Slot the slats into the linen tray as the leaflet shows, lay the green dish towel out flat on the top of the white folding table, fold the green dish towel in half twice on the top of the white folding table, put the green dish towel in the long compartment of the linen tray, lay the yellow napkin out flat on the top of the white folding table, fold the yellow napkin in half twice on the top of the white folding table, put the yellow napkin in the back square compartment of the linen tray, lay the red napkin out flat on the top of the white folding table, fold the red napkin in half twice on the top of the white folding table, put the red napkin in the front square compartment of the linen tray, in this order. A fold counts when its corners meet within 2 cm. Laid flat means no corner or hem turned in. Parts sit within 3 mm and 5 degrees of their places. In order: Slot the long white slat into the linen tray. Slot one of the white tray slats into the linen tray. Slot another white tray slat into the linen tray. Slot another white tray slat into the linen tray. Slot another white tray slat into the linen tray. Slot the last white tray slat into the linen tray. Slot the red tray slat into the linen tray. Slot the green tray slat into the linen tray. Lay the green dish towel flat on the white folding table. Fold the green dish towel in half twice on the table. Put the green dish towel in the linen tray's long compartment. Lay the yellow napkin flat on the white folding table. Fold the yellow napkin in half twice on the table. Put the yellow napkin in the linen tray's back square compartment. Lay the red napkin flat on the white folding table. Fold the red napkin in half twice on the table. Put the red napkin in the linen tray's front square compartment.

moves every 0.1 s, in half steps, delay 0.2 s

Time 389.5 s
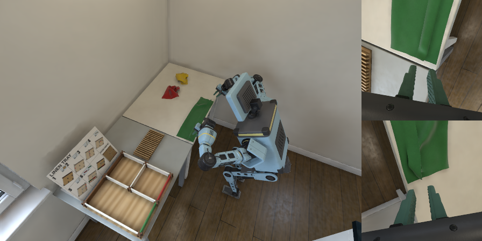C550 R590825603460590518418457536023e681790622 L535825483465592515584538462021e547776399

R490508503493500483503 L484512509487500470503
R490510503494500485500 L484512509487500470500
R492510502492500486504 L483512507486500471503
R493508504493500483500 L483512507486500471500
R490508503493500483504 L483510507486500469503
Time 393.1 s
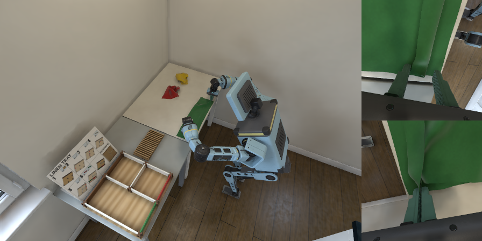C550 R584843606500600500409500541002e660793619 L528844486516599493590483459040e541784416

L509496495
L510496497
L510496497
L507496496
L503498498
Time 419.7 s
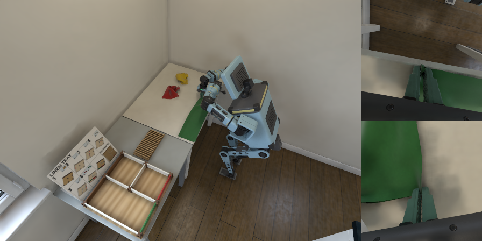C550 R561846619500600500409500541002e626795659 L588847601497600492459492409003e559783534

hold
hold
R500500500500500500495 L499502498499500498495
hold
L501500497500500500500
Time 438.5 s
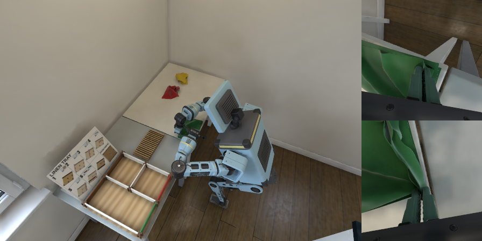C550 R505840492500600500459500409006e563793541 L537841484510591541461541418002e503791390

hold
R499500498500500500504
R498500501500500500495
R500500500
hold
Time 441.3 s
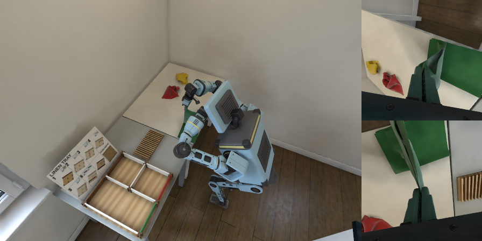C550 R517787523488599499460495409003e582763563 L549791512508580559462557427002e509766414

R526464564501500506500 L527464558509502499500
R527470565503502505500 L529470562509500499500
R529476569503502505500 L529480566508500498500
R530478571503500505500e547496533 L530486568508500498500
R531496570505500504500 L531502565508502498500
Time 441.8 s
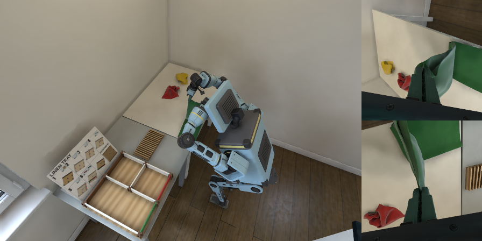C550 R524778540484599501460494409003e593761572 L556781528509576565462563432002e515761428

R530516568506500499500e551500533 L531518561507502496500
R527530565507500496500 L529528557507500496500
R525536559506502494500 L528532551505500497500
R520536546504502495500 L523530540503502498500
R513526534503500498500 L515522530503502498500
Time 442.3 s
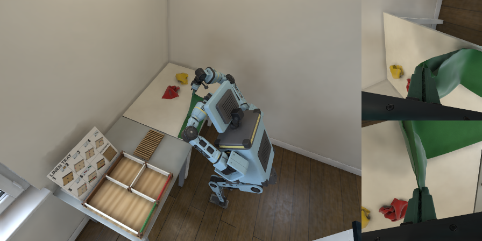C550 R533781558485599505459499409003e605763581 L564785545511572569464567435002e521763442

R506514518 L509512516
hold
R498502501
Re502494499
hold
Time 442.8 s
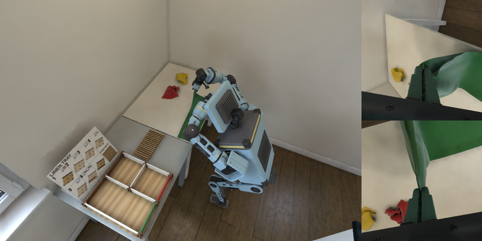C550 R535785562486599507460500409003e607765583 L566788549512571570464568437002e522765445

hold
hold
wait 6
R489508485500500500500 L494508485
R482514469499500498500 L486514469497500499500
R474518452 L479518457496500500500
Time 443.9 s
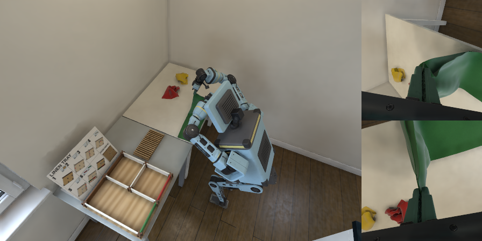C550 R534785561486599506460500409003e607764583 L566789548512571570464568437002e522765444

R470520445498500497500 L476520451496500500500
R470522445 L474520448496502500500e473504453
R470524445498500497500e463498476 L475518445493502500500
R471524443 L477518444
R471520443499500498500 L477520444496500500500
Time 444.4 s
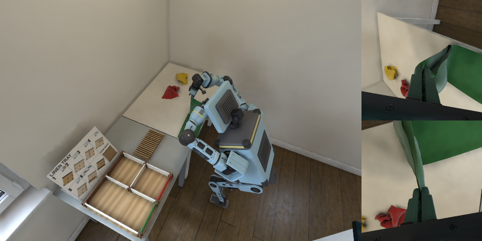C550 R528791547490599505459500409003e597765577 L559793535512574567463565434002e515767433

R471526443498500497500 L478524446494500501500
R472528444498500497500 L479526448493500500500
R474534448500500496500e463504468 L479530448
R475538450501500495500 L480534449496502500500
R475538450503502494500 L481536451493502500500
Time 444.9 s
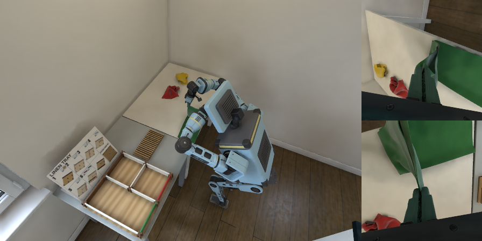C550 R521797532494600504460501409003e587766569 L553800520511576564464563431002e509770419

R477540453504502495500 L480538454
R477542456502500496500 L481540456495502499500
R477540456501500495500 L481540456
R477540453501500495500 L482540457496500500500e491518457
R479538452502500496500 L483538459495500499500
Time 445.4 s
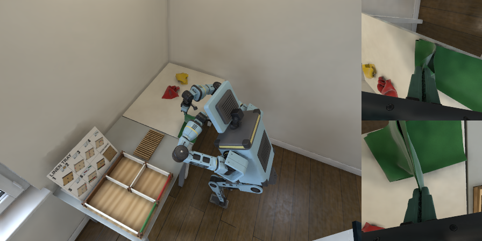C550 R515808519500600506459506409003e577769559 L547810507512579560463560429002e505777407

R482534462502500496500 L487532466
R487528473502500496500 L492526475497502499500
R492512486 L496514486
R495504496
hold
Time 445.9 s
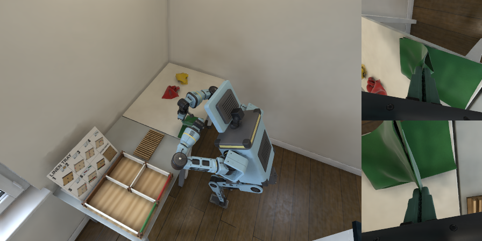C550 R511815510504600508460509409003e571772551 L544817499512580558463558428002e504781398

hold
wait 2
R494510494 L496508489
R491522484502500499500 L491516477
R491528480503500498500 L488524472
R491532480504500500500 L488526472
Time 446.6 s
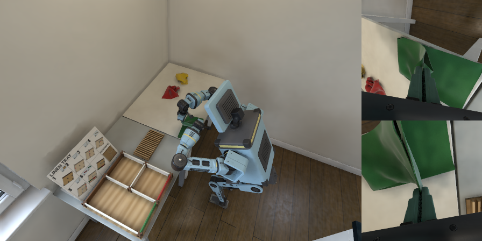C550 R510818508504600508460509409003e569773549 L543819497512581558463558427002e504783395

R492534482504500500500 L489528474499500498500
R493534483504500500500e488508479 L490532478
R491534484504500500500 L489534481499500498500e501514474
R491534484505500497500 L491536480
R491532484505500497500 L492534482499500498500
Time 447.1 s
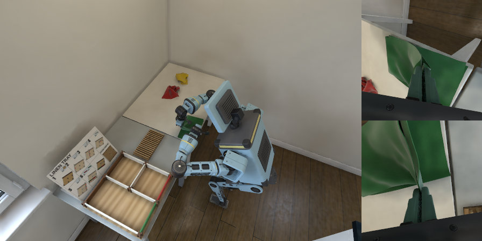C550 R508827503506599513460514410003e566777544 L540827490513581558463558427002e504788387

R491534484506500499500 L494536482
R491534484506500499500 L493536483499502498500
R494532485506500499500 L494536482498502497500
R495530487506500499500 L494532485
R495526487506500499500 L496528489499500498500
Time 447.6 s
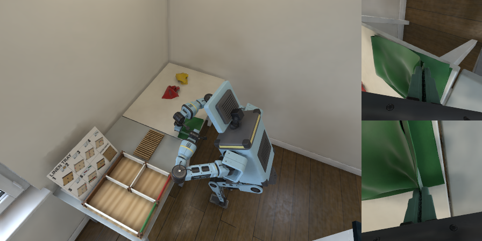C550 R506836498508598518460520410003e563782537 L538837485515581557464558427002e505794381

R496516493 L498516492
R499506498502500499500
hold
hold
hold
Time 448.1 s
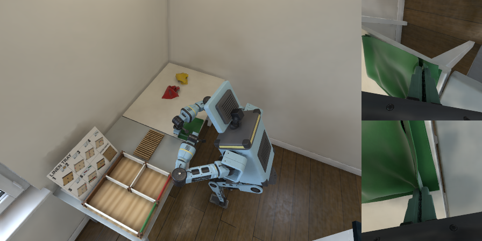C550 R506840497509597521460523411003e561784533 L537840484516581556464558427002e505796379

R496498498500500500514 L498498497500500500514
R494496494500500500517 L498494492500500500517
R494498490 L497492490
R496498489500500500512 L495494491500500500510
R497498490 L495494491
R497498490 L494492490
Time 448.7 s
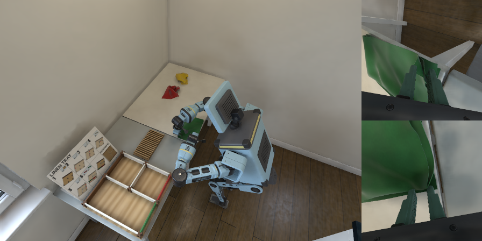C550 R505840495509597521460523411026e561784531 L536839482516581557464558427026e506795377

R496492489497498502500 L493490488494500501500
R494486485491500505504 L494488485486500504504
R494480485485500506500 L494480485480500505500e496462516
R492474486483500507500 L492472486478500506500
R493468488483500507500 L491466489476502507500
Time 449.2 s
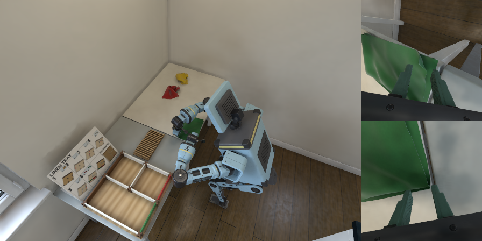C550 R503837492507598516460518410034e561783531 L535836478514585551463552423033e506790377

R496464489485500506500 L492464491476500507500
R497464495487500505500 L497464495481500507500
R499470498490500506500 L501468497484500505500
R500482500493500504500e506486515 L502482499490500503500
hold
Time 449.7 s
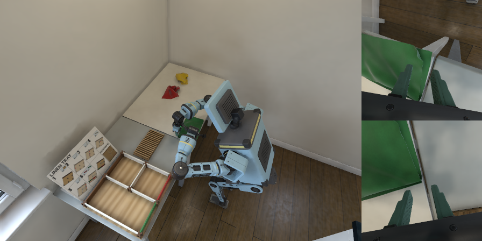C550 R502828489501600502459502409034e562780536 L533827476509594533461533414033e505780385

hold
hold
hold
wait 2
R502502499
hold
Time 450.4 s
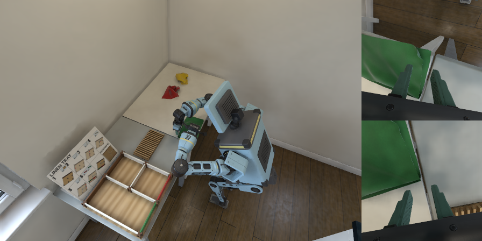C550 R502827489500600500459500409034e563779536 L533825476508595530460531413033e505780386

hold
hold
L500506504495486499503e501486513
L502512508489470497497
L504514511487466498500
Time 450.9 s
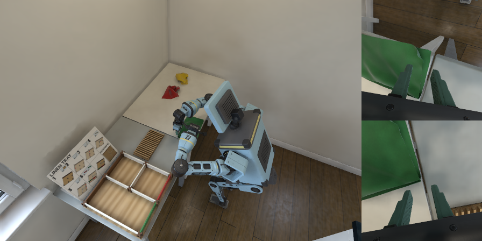C550 R502827489500600500459500409034e563779536 L533826476508596529464529411036e505778387

L503514510487466498500
L505512509490466499500
L504514507490466499497
L504514507489466497500
L505514509489466497500
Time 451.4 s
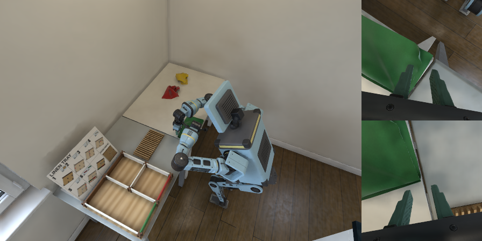C550 R502827489500600500459500409034e563779536 L535830479501598519496519402027e505776397

L504514507487466498500e504488535
L506514506487468498497
L507514508490468499507
L508514509490466499500
L507514508487466498500
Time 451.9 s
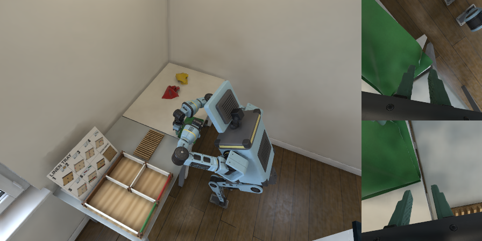C550 R502827489500600500459500409034e563779536 L536834481499600508528508404024e505774406

L506516506487468498500
L503522505493480500500
L502528503497492499503
L499530503e499510505
L499528503500500500496
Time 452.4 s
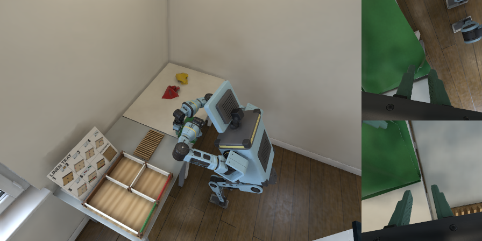C550 R502827489500600500459500409034e563779536 L537840482500600500549500413027e506775413

L501516502
hold
hold
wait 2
L500500500500500500491
hold
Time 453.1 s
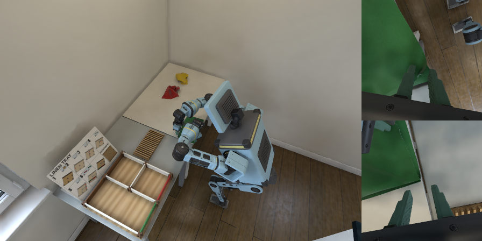C550 R502827489500600500459500409034e563779536 L537843483500600500550500413023e506776414

hold
hold
L500500500500500500494
hold
hold
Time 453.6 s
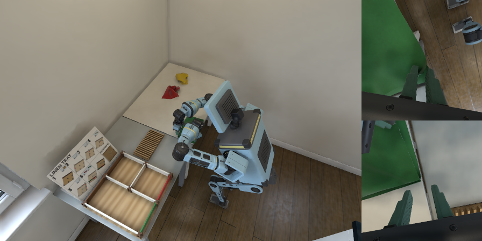C550 R502827489500600500459500409034e563779536 L537843483500600500550500413008e506776414

hold
L500500500500500500495
hold
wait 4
L499500498507500500500
L497496495515500503500
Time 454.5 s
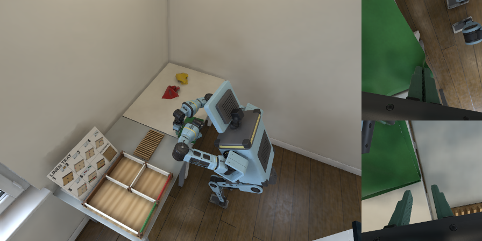C550 R502827489500600500459500409034e563779536 L537843483500600500550500413002e506776414

L495494491524500505500
L492494491527500507500
L494498490529500506500
L494500490529500506500
L494502490526500505500
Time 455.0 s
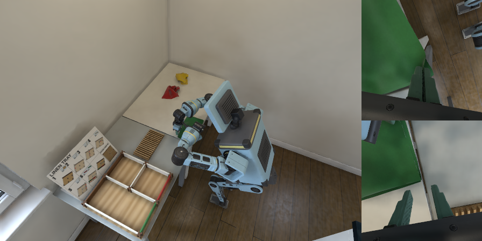C550 R502827489500600500459500409034e563779536 L536842481495598518549518415002e504778401

L496502493519500505500
L497502495511500503500
L499502498505500501500
hold
hold
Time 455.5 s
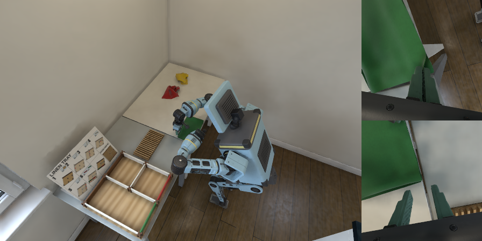C550 R502827489500600500459500409034e563779536 L535843479491593536548536420002e504781391

hold
hold
L502498496500500500514
L505498493500498500516e501490497
L504498491495496499500
L506500490491496496500
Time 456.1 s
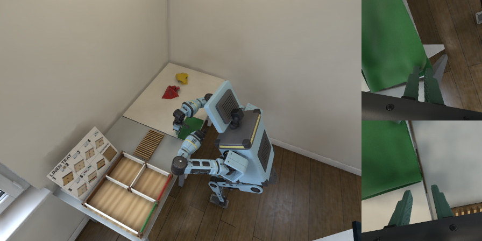C550 R502827489500600500459500409034e563779536 L535843478491593536548536420018e504781391

L507502489488494495500
L508504486486492496500
L509502483488492495500
L509498481488492495504
L508488486487492494500
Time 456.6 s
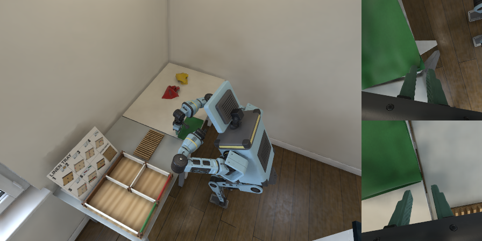C550 R502827489500600500459500409034e563779536 L538843475493596526554525420018e504778394

L502476496485492495504
L496462505485492495500
L494454510485492495504
L493454511488492495500
L494460513492494498500
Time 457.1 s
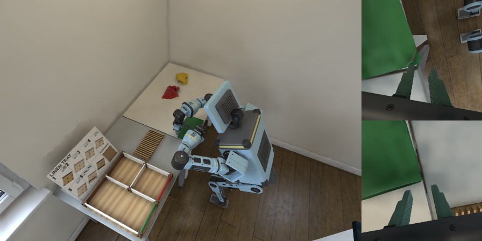C550 R502827489500600500459500409034e563779536 L538835474496599512562512422030e505773398

L495476507496498498500e505482509
L499492503
hold
hold
L497512511497504499491
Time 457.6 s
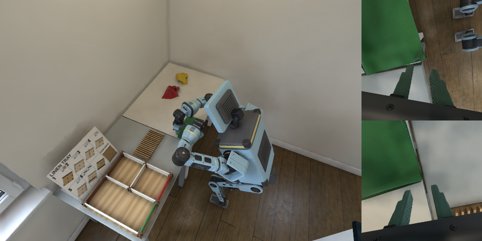C550 R502827489500600500459500409034e563779536 L537829476498600509564508423030e506769401

L493524523493506500478
L490534534491510501500
L491540536490512499492
L494538529492510498500
L495534519496506500500
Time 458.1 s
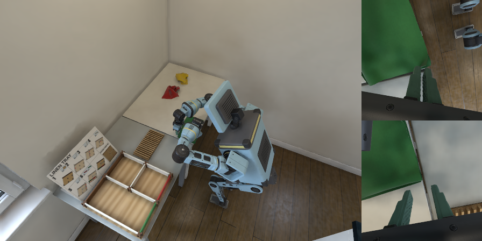C550 R502827489500600500459500409034e563779536 L535836482499600502558502419000e506773410

L498528504498504501500
L500520493
L503512485
L502508480
L502504480
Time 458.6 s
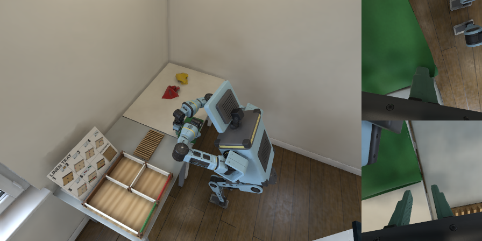C550 R502827489500600500459500409034e563779536 L535843483500600500555500417000e505777412

L505504481
L505506488
L504510495
L502512499e500500500
L500512500
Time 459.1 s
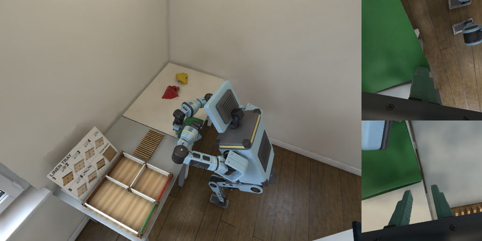C550 R502827489500600500459500409034e563779536 L536845479500600500556500417000e505778409

L500508500
hold
hold
hold
hold
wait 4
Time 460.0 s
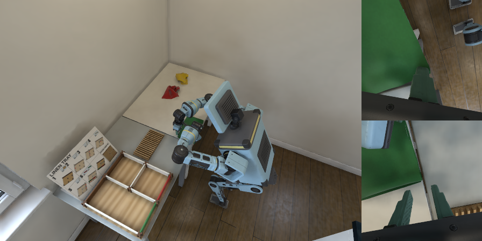C550 R502827489500600500459500409034e563779536 L536846479499600500555500417000e505778409

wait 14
L502490499499492498514
L502474499499482498515
L501460502500474500500
L501452502500472500508
L501456502500476500500
L501466502500482500500
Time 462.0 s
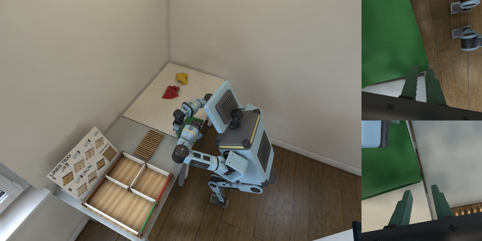C550 R502827489500600500459500409034e563779536 L536838479500600500569500428020e506774409

L500482500500490500500
hold
hold
hold
L500514500500500500491
L498528501500500500480e498508504
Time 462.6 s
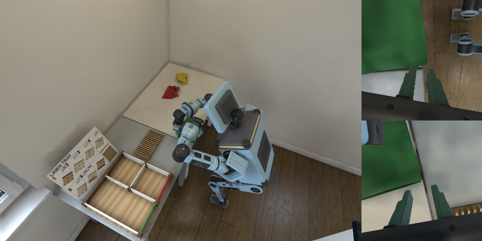C550 R502827489500600500459500409034e563779536 L536833479500600500575500434020e506771408

L498536501
L498536501
L499530498
L500520500
L500516500
